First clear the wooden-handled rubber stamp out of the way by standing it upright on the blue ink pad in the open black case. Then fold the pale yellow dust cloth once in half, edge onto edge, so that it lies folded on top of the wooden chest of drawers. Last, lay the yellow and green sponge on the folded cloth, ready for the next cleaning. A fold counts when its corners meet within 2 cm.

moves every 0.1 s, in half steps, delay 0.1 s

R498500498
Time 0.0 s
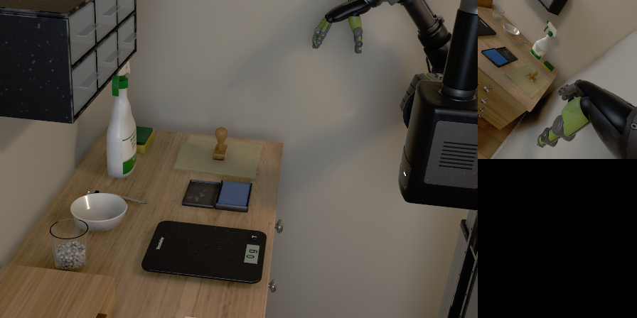C526 R564605637499600500401499510084t516498613i525600610m507602614r489602610l471598591e639619633

R474510488t500503500i500499500m500499500r500498501l500498501
R435528476t500512502i500495502m500497501r500497501l501497502
R405540464t500505500i500496501m500495500r500496501
R397546462i500498501r500496501
R396546460t500499499m500497499r500496500l500498501
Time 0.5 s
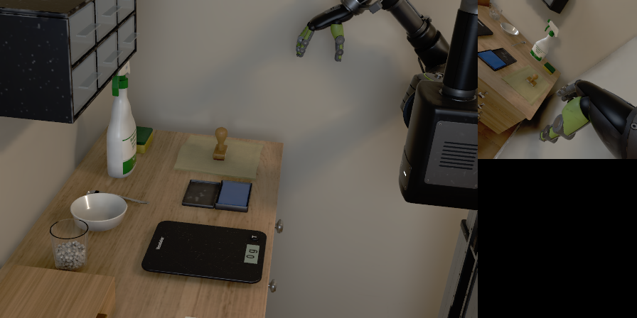C526 R549612631500600500401500510076t516505614i525596611m506597615r489597611l471595592e633616636

R399546461t500502500i500499501m500496500r500496500l500497501
R397544462t500503500i500497501m500495500r500496500
R397546462t500503500i500496501m500495500r500497500
R396546460t500503500m500495500r500496500l500497502
R397546462t500503500i500496501m500495500r500496500l500498501
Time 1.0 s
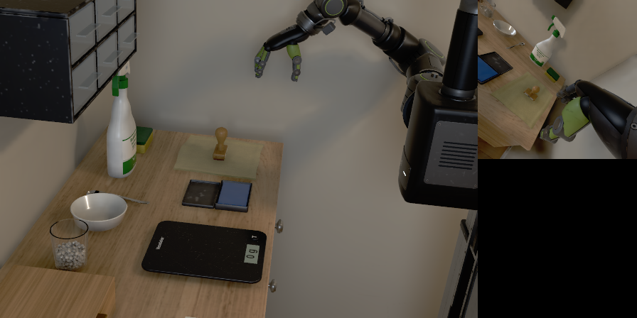C526 R526623623500600500400500510069t516507614i525593612m506592614r489592611l471591594e620613640

R401548463i500493501m500495500r500496500l500496502
R407552464502500502500t500503500i500497501m500496500r500496500
R420558468t500503500i500497501m500495500r500495500l500496502
R433560474t500503500
R455546483t500503500i500496501m500498500
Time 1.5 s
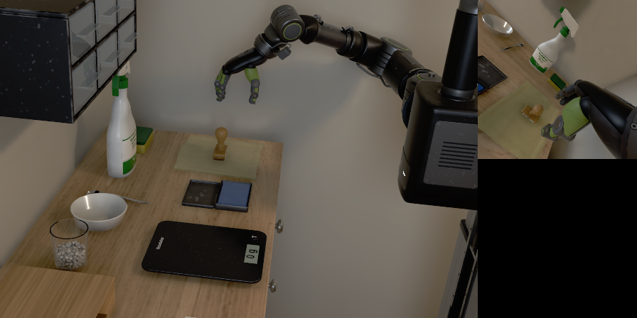C526 R503636615501600500400501510059t516511614i525588613m506584614r489585611l471586596e599613641

R480524491t500504500i500496501
Rt500504500
R502498498t500501500i500499500
Rt500507499i500497500m500498500
R499504496t500503500i500499500r500498500
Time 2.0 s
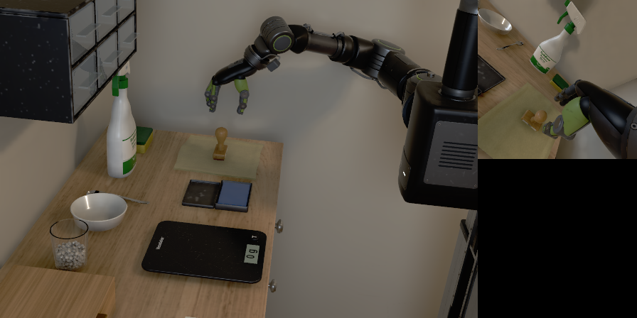C526 R499641614500600500400500510049t516516614i525580614m506583614r489584611l471584597e595614640

R501524494t500504499i500499500l501498501
R505546493t500499500i500502500r500498500l501500500
R505552495t500501500m500499500l500498501
R504548497t500499500i500502500m501500500r500498500l500498501
R500544498t500504500i500498500m500499500
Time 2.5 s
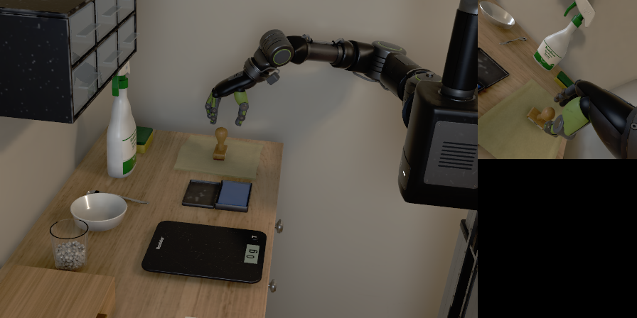C526 R499650613500600500400500510045t516519613i525579614m506581614r489581611l472583597e596615640

R500540498t500501500i501500500m500498500
R500524498t500504500i500498500m500499500
R502508498t499500500i500501500m500499500
Ri500501500
Rt500502500i500499500m500497500r500497500l500496501
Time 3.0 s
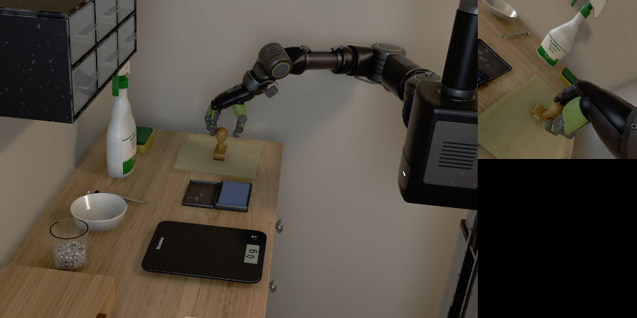C526 R499656613500600500400500510042t516521613i525579614m507580614r489580611l472580598e597616641

Rt500508500i500492500m500491500r500491500l500491501
Rt500512500i500489500m500488500r500488500l500490501
Rt500504500i500499500m500498500r500495500l500497500
Rt501506499i500498500m500498500r500495500l500497500
Rt501511497i499497500m500497499
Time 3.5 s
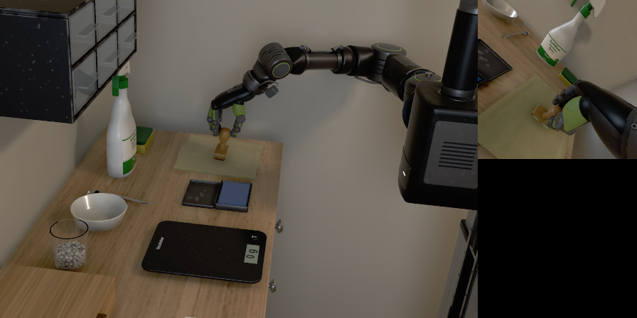C526 R499656613500600500400500510028t516529613i525572614m507573615r489570611l472571599e597616641

Rt502517494i499491499m500494498r500497500
Rm500493498
Ri500492499m500491498r500498500l500498500
Rt500507498i500495499m500492498
hold
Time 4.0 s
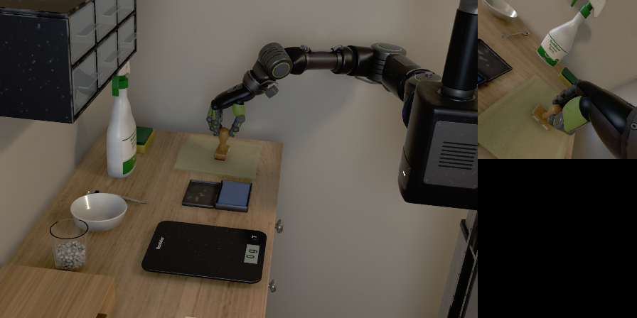C526 R499656613500600500400500510022t517533612i525569614m507573615r489567612l472568599e597616641

Rt501509498i499497500
Rt501511497i500499500m500495499
hold
hold
hold
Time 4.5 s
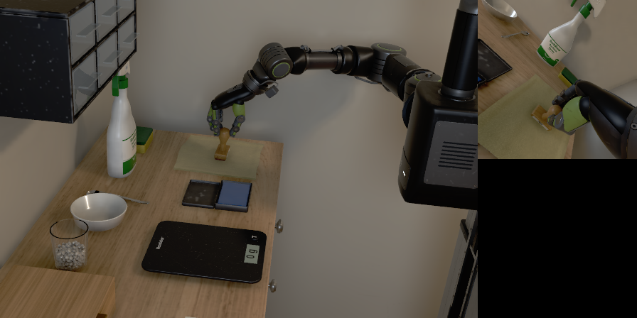C526 R499656613500600500400500510022t516532613i525569614m507572615r489566611l472567599e597616641

R501498496
hold
hold
R501492496
R501462492
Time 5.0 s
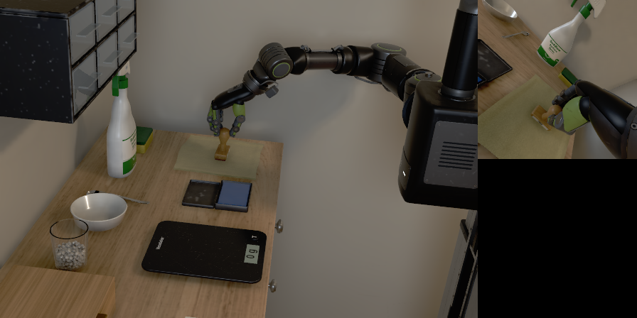C526 R499656613500600500400500510022t516532613i525569614m507572615r489566611l472567599e597616641

R503430481
R508428450t502511497i499495499m499492498r500498500l500498500e477496498
R517450416i499496499e467500495
R520476396e460502490
R521488387t502513496i499495499m500492498e453500487
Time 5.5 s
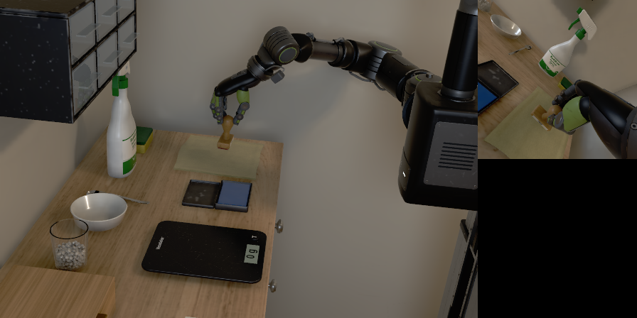C526 R501643601500600500400500510022t516532613i525568613m506572615r489564612l472566599e593615640

R522498383t502515495i499494499
R522500383t501516495m500491497
R522498385t501515495
R523502387e429500463
R518520410e442510465
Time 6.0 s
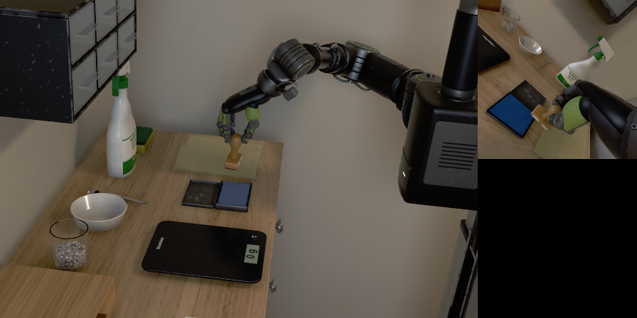C526 R506643572500600500401500510021t516533613i524568613m506572615r489564611l472566599e578614634

R512538435
R507532467
Rt501512496i500495499
Rt501509497i500496500m501492498
hold
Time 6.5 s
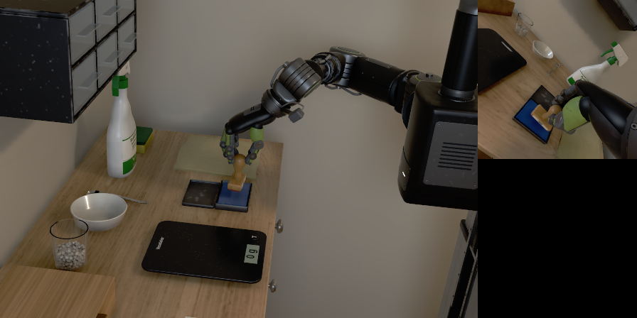C526 R508649561500600500400500510021t516532613i525568613m506572615r489564611l472566599e570616629

Rt501510497
R502506498
R502520498
R502528498
R502524498
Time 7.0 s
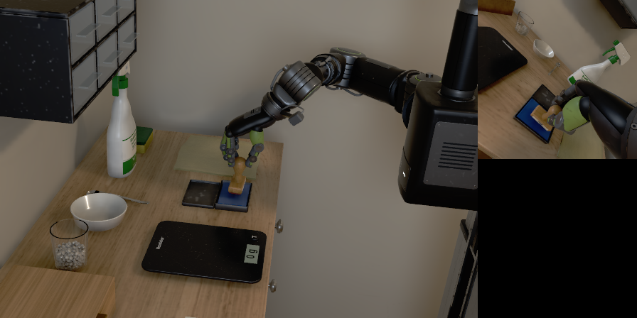C526 R509652561500600500400500510022t516532613i525568614m507572615r489564611l472566599e570617629

R502514498
R502506498
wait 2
Rt500505499i500499500m500496499
Rt500499500i500499500m500499500
Ri500501500m500501500r500501500l500501500
Rt500498500i500502500m500502500r500502500l500502500
Rt500498500i500503500m500502500r500503500l500503500
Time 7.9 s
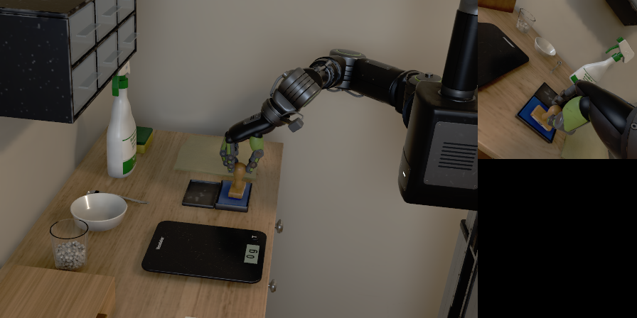C526 R509654561500600500400500510024t516531613i525568614m507573615r489564611l472566599e570618629

Rt500497500i500505501m500503500r500504500l500504500
Rt500492500i500512500m500507499r500508500l500510499
Rm500505499r500513500l500510499
Ri500507500r500509500l500508499
Ri500502500r500506500
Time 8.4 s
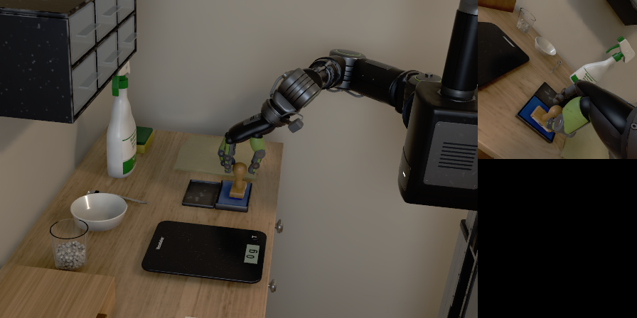C526 R509654561500600500400500510040t516523613i525578614m507580614r489576612l472577598e570618629

Rl500502500
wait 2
Rm500499500l501500500
hold
R500492498t500499500m499500500r500501500l500501500
R500462498
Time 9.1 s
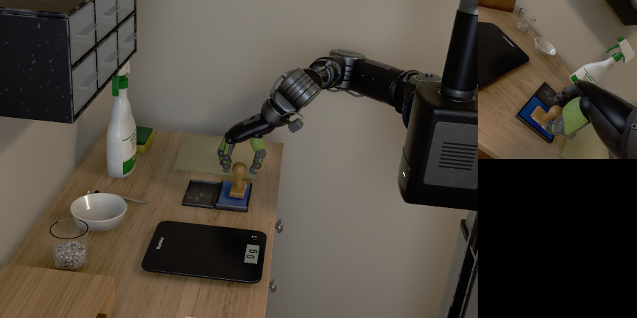C526 R509654561500600500400500510041t516521613i525579614m507579614r489579612l472580598e570618629

R498432502i500502500
R485426521t501502500i500503500e502480502
R469444545500502500500t501507499i500501500m500498500r500498500l500499500e514490510
R454476570t500501500i500498500e523498515
R444500584500502500500t500501500i500497500m501497500r500497500l500498500e529504520
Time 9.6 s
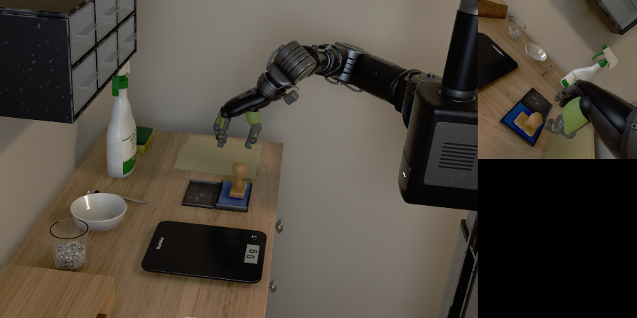C526 R504641568500600500401500511039t516524613i525581614m506579614r489579612l472580598e571614630

R441514588500502500500e527510518
R441518588t500501500m500497500r500497500l500501500
R441518588500502500500m500498500
R439518591500504502500t500503500i500497500m500497500r500497500
R441526588i500502500m500499500l501495501
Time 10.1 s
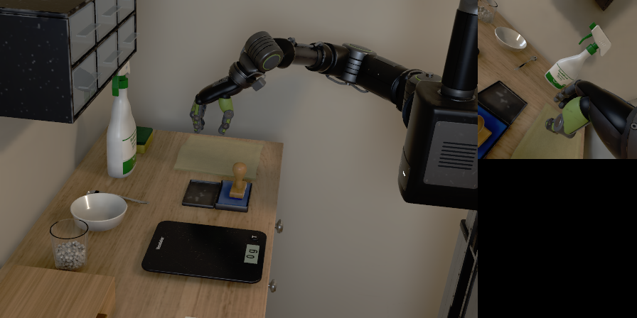C526 R489644590501600500401501512036t516524613i525579614m507575614r489575612l472580598e577616633

R444536584t500500501m500499500l501500500
R453544572502502500500t500501500i500499500l500497501
R461550559i500499500l500497500e491520493
R467554548t500501500i500497500
R472556541t500506499i500502500m500499500l500499500
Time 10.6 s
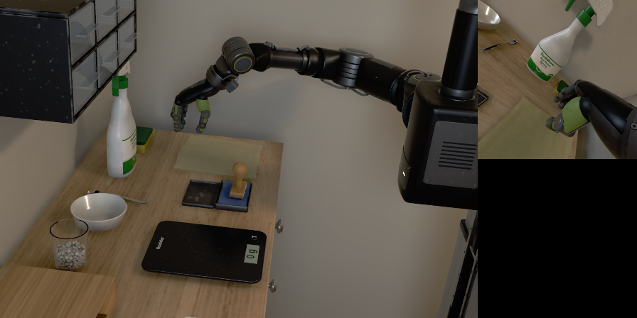C526 R476656611501600500401501514033t516527613i525578614m507574614r489574612l472575599e575619632

R484538525t500500501l500502500
R495516507500500502500t500499500i500499500l500501500
Ri500498500l500499500
Rm500501500
R502498498i500499500
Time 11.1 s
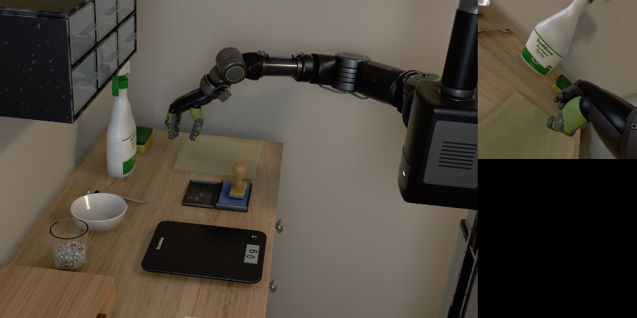C526 R474661614500600500401500514032t516527613i525578614m507573614r489574612l472575599e575620632

R502508498i500499500l500501500
R502522500
R502532500i500499500
R502534500l500504499
R502530498i500499500
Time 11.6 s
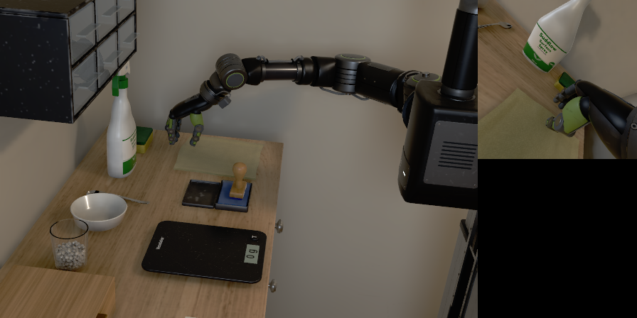C526 R474666615500600500401500514032t516527613i525577614m507574614r489574612l472576599e575621632

R502522498t500503499i500502500l500504499
R502514498t501510498i500499500m500498500l500505499
Rt500499500m500499500l500501500
Rt500497501i500499500l500495501
Ri500499500m500501500
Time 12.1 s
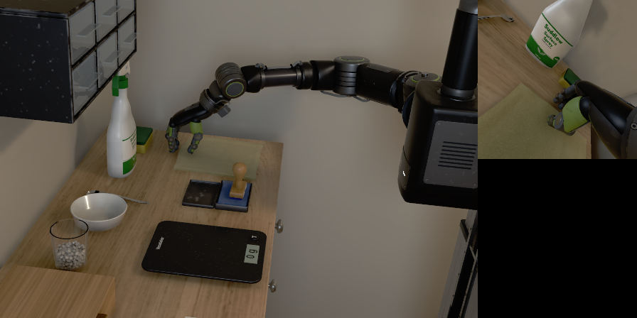C526 R474670615500600500401500514028t517531612i525576614m507573614r489574612l472581597e575622632

Rl500495501
Rl500501500
Ri500499500l500501500
R502502498l500499500
R502504498l500499500
Rt500502500i500503500r500498500l501497501
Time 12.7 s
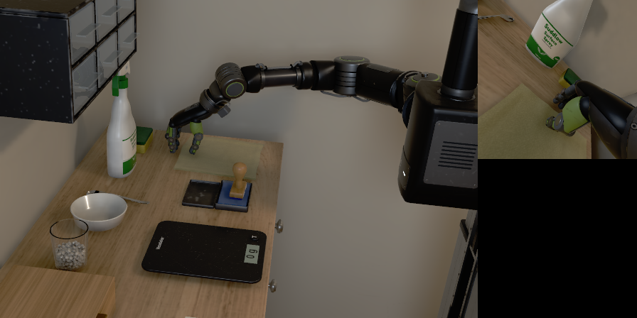C526 R474671615500600500401500514030t516528613i525575614m507574614r489574612l472576599e575623632

Rt501508498i499500500m500498500r500497500l501497501
Rt500499500i500499500m500500501r500501500l500502500
R500502498i500499500m500500501l500501500
Ri500499500m500501500l500501500
Rt500499501i500499500m500498499r500498500l500497500
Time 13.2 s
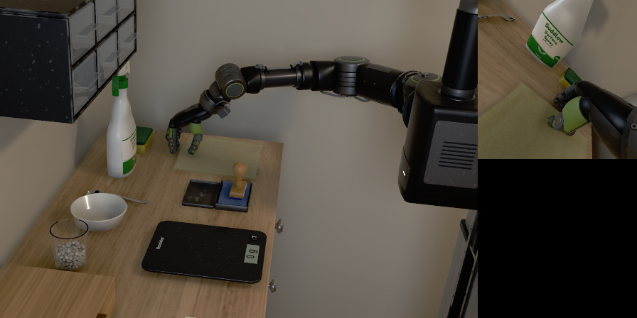C526 R474671615500600500401500514028t516530613i525575614m507573615r489574612l472576599e575623632

R506502497
R508504497t500501501i500499500m500496500r500496500l500497500
R508504499i500499500l500500501
R508504497t500501500i500494499m500496500r500496500
R508506497t500501500i500501500m500499500r500498500l500497500
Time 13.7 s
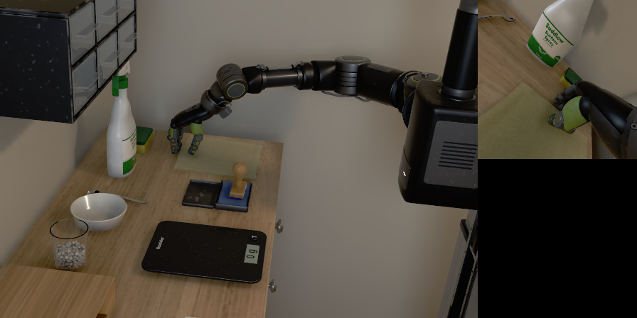C526 R475671615500600500401500514022t517533613i525573614m507570614r489570612l472573599e576623632

R508506497t500506498i500499500m500498499r500498500l500496500
R508506499t501510497i500498500m500498499
R506504499t501509497m500497499
R506504499i500497500l500502500
R506504497t501504499i500497500m500498500r500499500l500501500
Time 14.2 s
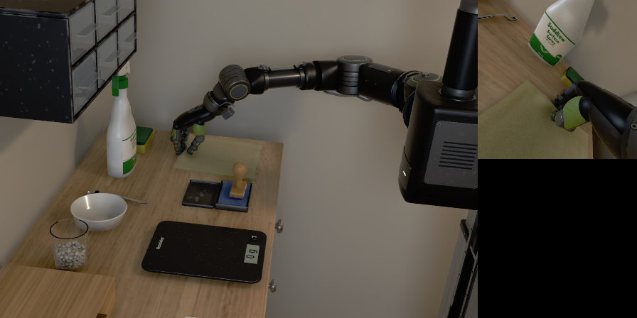C526 R476671614500600500401500514008t517543610i525569613m507566613r489567612l473566599e577623633

R508502497r500498500
R508504497t501503500i500497500m500497500r500497500l499500500
R508504497t500503500i500497500m500496500r500497500l500499500
R508504499r500497500
Rt500503499i500497499m500496499r500497500l500499500
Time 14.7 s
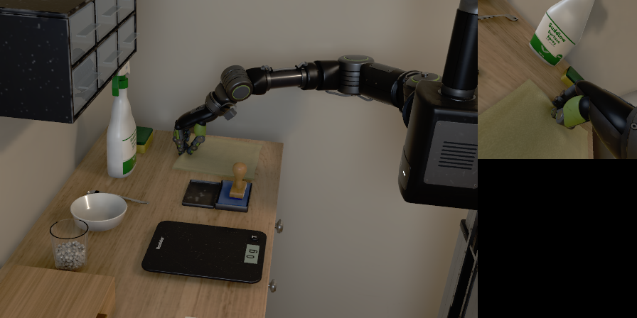C526 R477671614499600500401499514001t517547609i525565613m507564614r489564612l473564599e578622634

Rt501504498i500497499m500495499r500497500l500498500
Rt501505498
Ri500498500r500498500l500498500
hold
R506498497500502500500t501506498m499496499
R514484496501502506500
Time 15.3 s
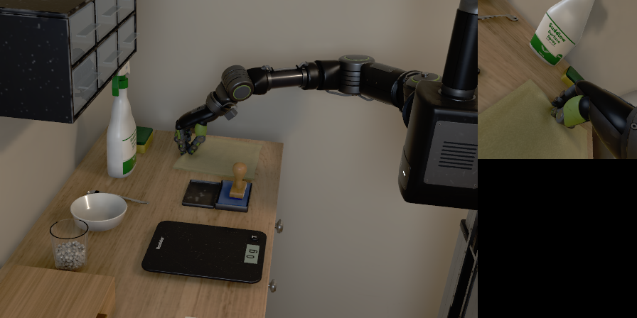C526 R478671614499600500401499514000t517547610i525564613m507562614r489561612l472562599e578622634

R522468497502500514500
R530456495503500518500t501506498i499496499m500495499r500498500l500499500
R535458492501500516500
R539466492501500516500
R537474492502500514500l500499500
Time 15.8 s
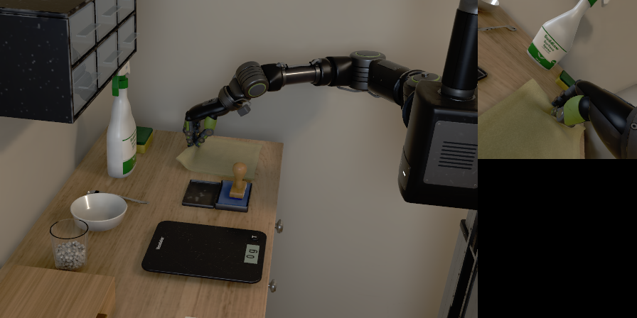C526 R483665613489599502402489514000t517548610i524564613m506562614r489559612l472561599e587620638

hold
R508496497
R500500498500498500500i500496499
hold
hold
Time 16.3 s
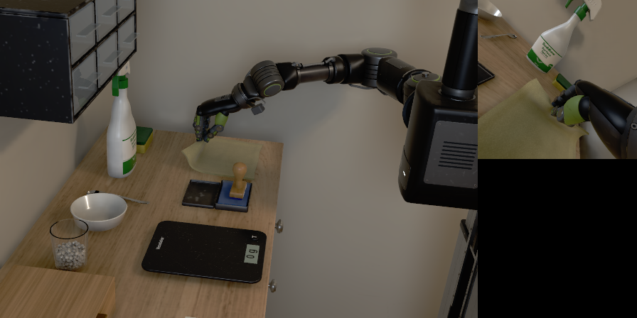C526 R487661613483598503403483514000t517548610i524564613m506562614r489558612l472560599e593619640

hold
R502498498
hold
R512498496
R536496494
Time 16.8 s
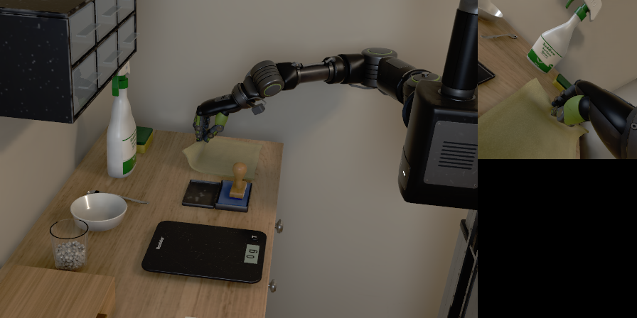C526 R488661613483598503402483514000t517548610i525564613m506562614r489558612l472560599e593619640

R557496491
R565498490
R565500490
R559504491
R557506491
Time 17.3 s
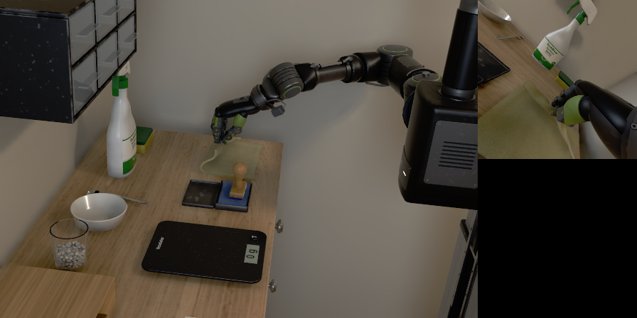C526 R500661611482598503403482514000t517548610i525564613m506562614r489558612l472560599e604617641

R555510491
R551514492
R545516493
R537518492e534486495
R531522493e528486496
